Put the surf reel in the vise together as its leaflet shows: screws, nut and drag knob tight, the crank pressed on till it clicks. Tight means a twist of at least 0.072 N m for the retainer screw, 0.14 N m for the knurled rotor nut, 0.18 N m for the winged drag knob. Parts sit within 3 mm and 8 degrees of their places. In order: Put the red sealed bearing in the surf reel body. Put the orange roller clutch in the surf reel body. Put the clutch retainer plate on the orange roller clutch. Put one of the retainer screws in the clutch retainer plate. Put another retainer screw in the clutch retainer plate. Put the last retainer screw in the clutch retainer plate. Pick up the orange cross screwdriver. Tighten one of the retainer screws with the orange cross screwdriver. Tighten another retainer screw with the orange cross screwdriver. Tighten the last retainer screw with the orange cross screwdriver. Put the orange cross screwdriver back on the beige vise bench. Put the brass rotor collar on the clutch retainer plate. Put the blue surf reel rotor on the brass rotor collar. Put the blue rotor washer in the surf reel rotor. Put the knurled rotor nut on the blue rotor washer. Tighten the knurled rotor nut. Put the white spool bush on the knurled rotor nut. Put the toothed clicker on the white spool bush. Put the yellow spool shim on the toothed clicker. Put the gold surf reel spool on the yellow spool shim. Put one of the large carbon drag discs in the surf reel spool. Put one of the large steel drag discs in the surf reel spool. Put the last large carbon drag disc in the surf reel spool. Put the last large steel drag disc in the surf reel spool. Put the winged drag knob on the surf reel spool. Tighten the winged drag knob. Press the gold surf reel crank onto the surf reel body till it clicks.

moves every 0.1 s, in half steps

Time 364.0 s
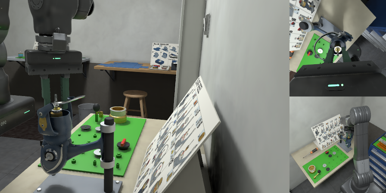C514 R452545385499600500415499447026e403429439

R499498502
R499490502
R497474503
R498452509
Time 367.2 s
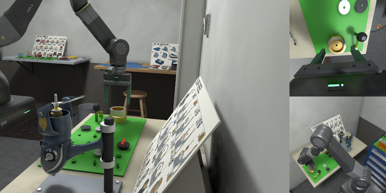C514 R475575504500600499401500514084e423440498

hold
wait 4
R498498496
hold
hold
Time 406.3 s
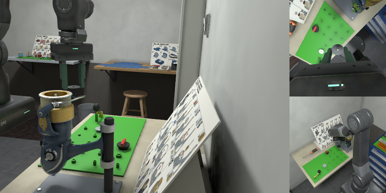C514 R450540428500600500420500441040e389419461

R506430400500506500500
R505440396500506500500
R504458390499506502500
R503476389499506502500
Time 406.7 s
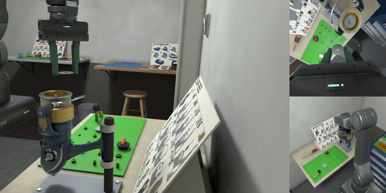C514 R451528405500600500417500444040e389420454

R503496398497506500500
R500514413497506500500
R500534445
R502544473
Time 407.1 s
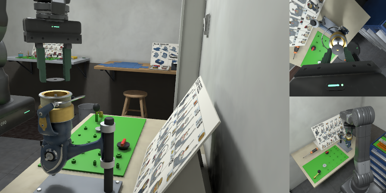C514 R451530386500600500415500448040e396424444

R501534493
R502518501
R500506503
R499502502
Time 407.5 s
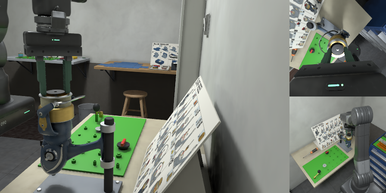C514 R452536385500600499415499447040e399426442

R497502500
hold
R497502500500500500500
hold
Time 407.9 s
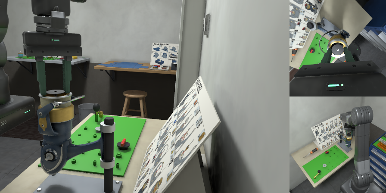C514 R452536385500600500415500447040e399426442

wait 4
R499498502500500500500
hold
hold
hold
R499500502500500500514
R499500502500500500507
hold
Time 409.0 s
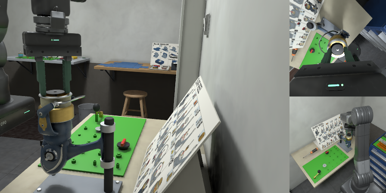C514 R452536385500600500415500447040e399426442

hold
hold
hold
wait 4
R497476503
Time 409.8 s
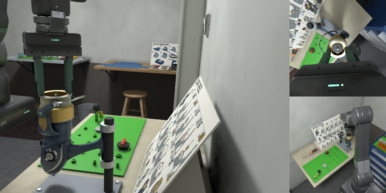C514 R452536385500600500415500447047e399426442

R498456512
R504464548
R510490587500500500506
R509516610
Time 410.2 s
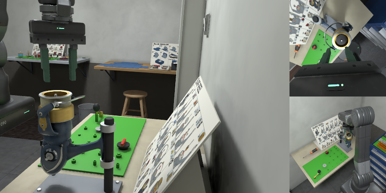C514 R453530395500600500415500447047e394423448

R505534615
R502546609500500500500
R504554603
R508562602
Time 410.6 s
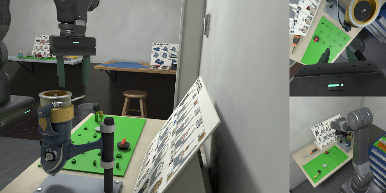C514 R454539418500600499415499447053e394421457

R512566600
R515570600
R516572598
R515572597
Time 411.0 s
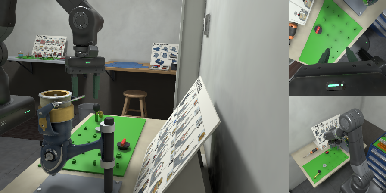C514 R457553437500600499415499447053e404424463

R513572595
R513572595
R513570595
R510564587
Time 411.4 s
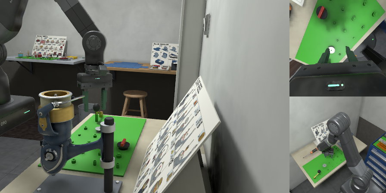C514 R460570461500600499415499447053e417431474

R506560576
R503554552
R501548530
R501534511
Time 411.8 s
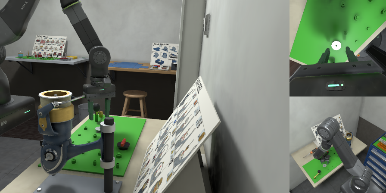C514 R461583473500600499415499447053e426439483

R500520503
R500508500
R500502500
hold
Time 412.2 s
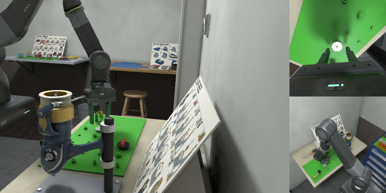C514 R462586474500600500415500447053e429441483

hold
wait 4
R499510502
R500518503
R500522503
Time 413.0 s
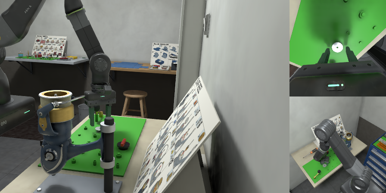C514 R462588474500600500415500447053e430443484

R499522502
R497518500
R498514499
R498508499
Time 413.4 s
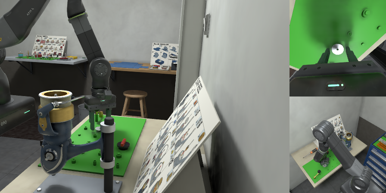C514 R462592474500600500415500447053e434446485

R498504499
hold
hold
R497498500500500500482
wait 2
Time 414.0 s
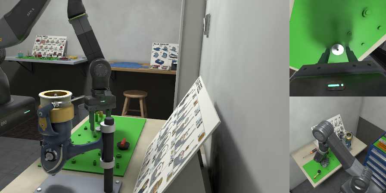C514 R462593474500600500415500447049e434446485

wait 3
R498500499500500500494
hold
hold
R497482500
R498462496
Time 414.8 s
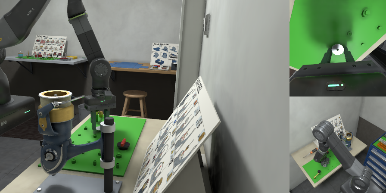C514 R462591474500600500415499447040e433445485

R497442476
R493428452
R492420430
R489418417
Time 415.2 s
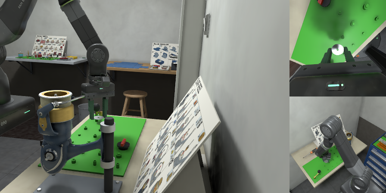C514 R461577465500600500415500447040e422435476

R486418412
R486416412
R490416413
R493414415
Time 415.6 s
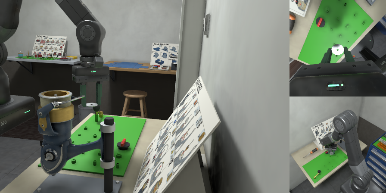C514 R459559446500600500415500447040e407426466

R493414413
R491414408
R491414406
R490416407
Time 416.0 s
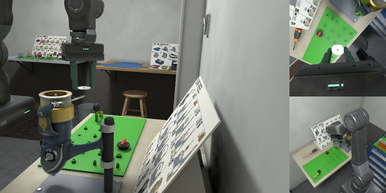C514 R457542429500600500415500447040e395421459

R488424403
R485436398
R484454392
R484474392
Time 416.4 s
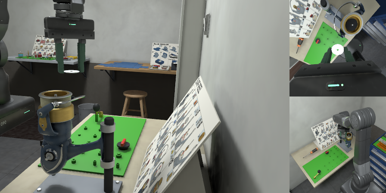C514 R454526404500600500415500447040e391421453

R488496397
R490516410
R494534439
R498542472
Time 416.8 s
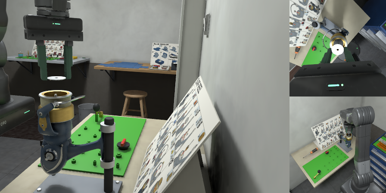C514 R452529385500600500415500447040e396425443

R498534493
R499522502
R497510503
R496504505
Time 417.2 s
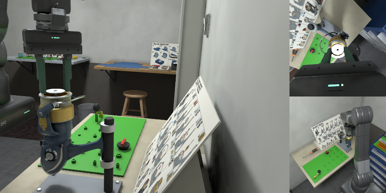C514 R452534384500600500415500447040e399426441

hold
hold
R500500503
hold
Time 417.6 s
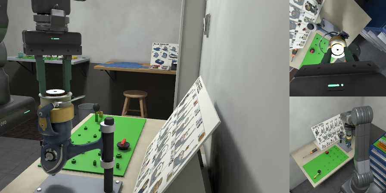C514 R452535384500600500415500447040e399426441

R499498502
hold
R497498503
hold
R497496503
R497496503
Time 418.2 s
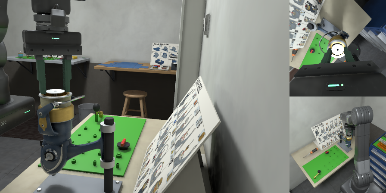C514 R452535384500600500415500447040e399426442

hold
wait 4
R499500504
R499500507
hold
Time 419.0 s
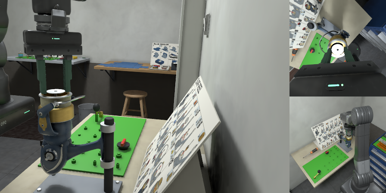C514 R452535385500600500415500447040e399426442

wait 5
R499498502500500500514
R499498502500500500507
hold
hold
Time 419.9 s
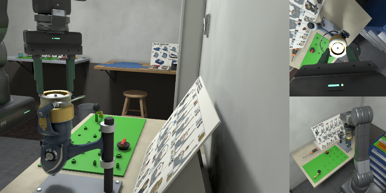C514 R452535385500600500415500447054e399426442

hold
hold
hold
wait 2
R500478506
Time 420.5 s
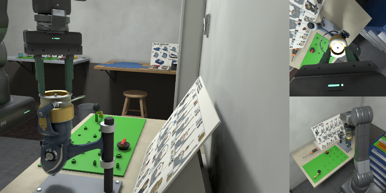C514 R452534385500600500415499447047e399426442

R502460513500494500494
R514460530498466499500
R528474547500438500484
R537490558500422500500
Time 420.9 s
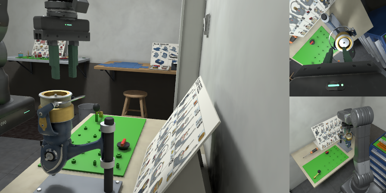C514 R456527393500600499436499423031e396424447

R540504561500418500500
R538522564500418500500
R534540565500420500500
R532556564500420500500
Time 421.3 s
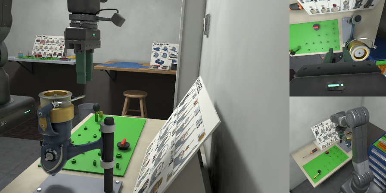C514 R465534406500600499492499400031e400424451

R533564563501418498500
R537574561501418498500
R543582563501418498500
R544586566500418500500
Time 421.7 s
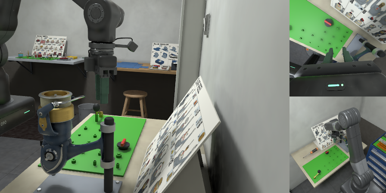C514 R474551420500600500552500415031e412429453

R541586566500420500500
R539582565501420498500
R537580561501420498500
R533576557500424497500
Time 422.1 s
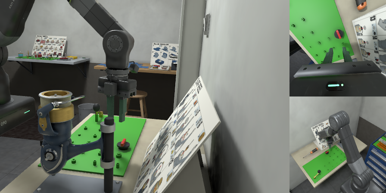C514 R482569434500600500591500459031e427439458

R527570552501434498500
R517560536500456500500
R509552518500478500500
R505536507
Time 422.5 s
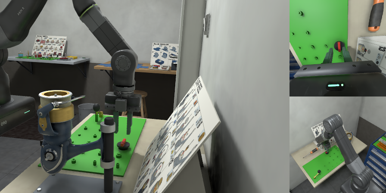C514 R486582440499600500599501487031e437447461

R502520501
R500510497500500497500
R498506496
R498502499
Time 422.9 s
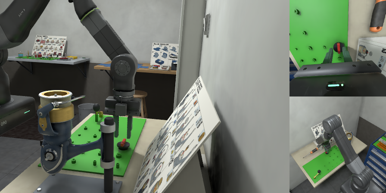C514 R486585440501600500599500487031e439449461

hold
hold
hold
hold
hold
hold
R498500499
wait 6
R501510496
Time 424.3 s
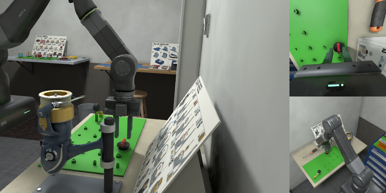C514 R486585440501600500599499487031e439450461

R502522494500502500500
R501524496
R498516499
R497508500
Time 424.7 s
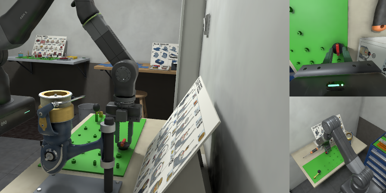C514 R487590439500600500599500486031e442453460

R499504502
hold
R500500500
R498500499500500500476
hold
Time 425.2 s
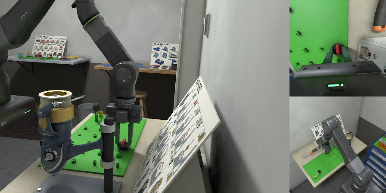C514 R487590439500600500599500486031e442453460

hold
R499498502
hold
hold
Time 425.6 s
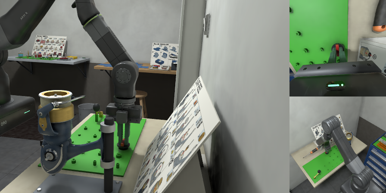C514 R487590439500600500599500486009e442453460

R497498500500500500497
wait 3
R500482500
R497462497
R487440484500494500500
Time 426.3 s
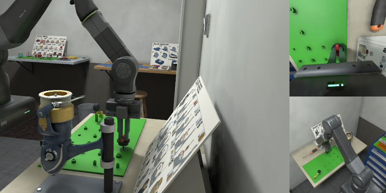C514 R487585438500600500599500487009e440451460

R478424468500488500500
R471412451500482500500
R464408443500478500500
R460406442500476500500
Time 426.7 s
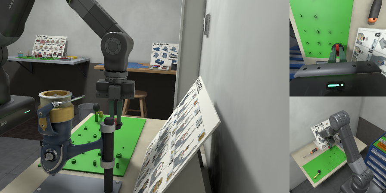C514 R480566428501600501600499501009e427439456

R460402445500476500500
R460402445499476502500
R461404443499478502500
R463406442500478500500
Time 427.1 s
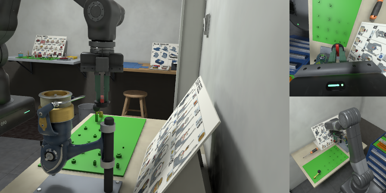C514 R472545415501600500598499519009e411429453

R466406442500476500500
R466408442499474502500
R463414439499472502500
R455426430500470500500
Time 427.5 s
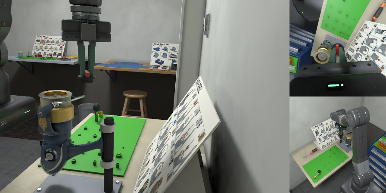C514 R464526402501600500592499538009e400424451

R450442420500468500500
R446474422499468502500
R449502433499470502500
R467526459500482500500
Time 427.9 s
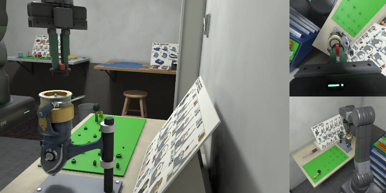C514 R453522386500600501582499558009e395423446

R483540483500494500500
R494536498
R496522502
R499510502
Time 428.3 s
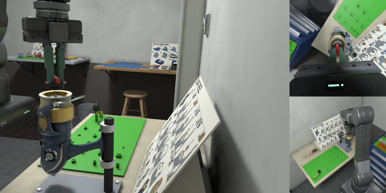C514 R452529385500600501581499559009e397425443

R499504502
hold
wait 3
R497500503
R499500504
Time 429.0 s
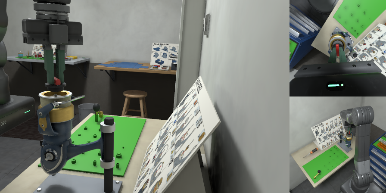C514 R452530385500600501581500559009e397425443

hold
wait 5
R496500502
R495502503
R493504505
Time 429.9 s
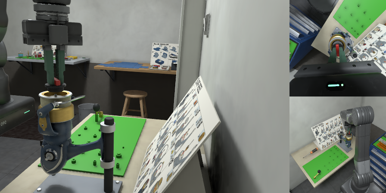C514 R452530385500600501581500559009e397425443

R496506505
R497508503
R499510502
R499508502
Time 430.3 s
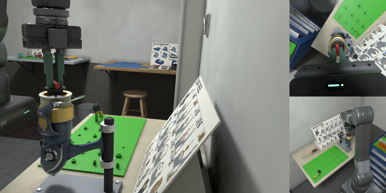C514 R451532385500600501581500559009e397425443

R499508502
R499506502
hold
R497498503
hold
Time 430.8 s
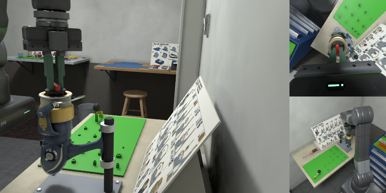C514 R452533385500600501581500559009e398425442

hold
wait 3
R497498503500544500500
R497500503500590500500
R497500503500608500500
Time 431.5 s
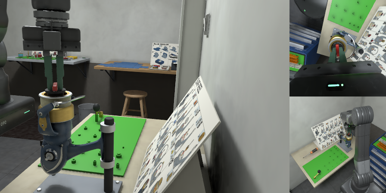C514 R452533385500600500598499520009e398425442

R497500503500608500500
R496500505500608500500
R496500505500608500500
R496500505500608500500
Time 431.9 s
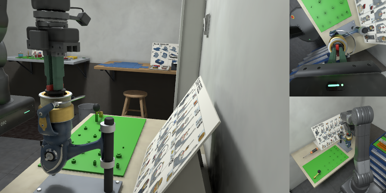C514 R452533385501600500582499442009e398425442

R497500503500608500500
R497500503502608501500
R496500502500608500500
R496500502500608500500
